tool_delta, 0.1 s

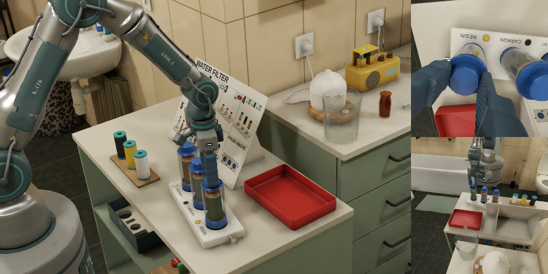R -77 873 1316, 0 100 0, -17 0 99, 37. Base. Camera 1838, -5 50 86, 100 10 0

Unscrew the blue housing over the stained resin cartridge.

R508498499500500438464 B500500500
